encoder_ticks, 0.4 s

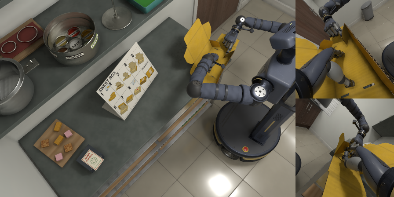R joints 19 51 -24 107 116 -72 -75, 409 -154 829, 2 50 -87, -13 86 49, 0, tips 33 78 95, 28 110 121, 6 40 64, -10 38 59, -22 38 54. L joints 101 36 -116 116 96 -30 -10, 423 18 835, 2 -2 -100, -11 99 -2, 96, tips 16 9 122, 21 -105 125, 4 -107 125, -12 -106 122, -28 -104 102. Torso joints 599. Base. Camera 44 1029 2392, 34 -31 -89, -79 -61 -9
2264,2624,1776,3270,3364,1231,1197,0,33,78,95,28,110,121,6,40,64,-10,38,59,-22,38,54,3194,2457,725,3364,3135,1704,1929,96,16,9,122,21,-105,125,4,-107,125,-12,-106,122,-28,-104,102,599,0,0,2048

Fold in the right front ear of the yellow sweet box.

2259,2620,1772,3285,3358,1236,1197,0,32,78,94,29,111,121,6,40,64,-10,38,58,-22,38,54,3191,2446,719,3356,3135,1695,1934,96,16,8,123,21,-106,124,3,-108,126,-12,-107,122,-28,-105,102,599,0,0,2048
